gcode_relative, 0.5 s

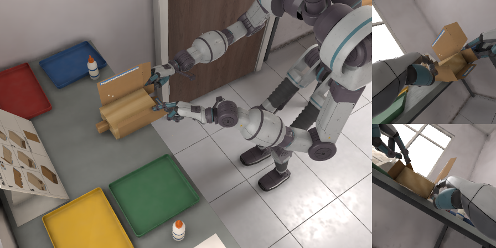R 650 -316 773, 82 17 -55, 54 11 84, 0, tips 45 96 117, 39 136 150, 7 50 80. L 652 -88 819, 58 -34 -74, -64 37 -67, 0, tips 44 -96 117, 40 -136 150, 8 -50 80. Base. Camera 1064 711 2030, -31 -50 -81, -87 49 3

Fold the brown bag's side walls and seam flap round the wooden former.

T1 G91 G1 X0.2 Y-0.3 Z1.0
T1 M100 (index) 1.1 0.5 0.2
T2 G91 G1 X6.6 Y-20.2 Z0.6 A3.7 B6.0 C0.5 S0.0
T2 M100 (index) 0.3 -1.0 -0.6
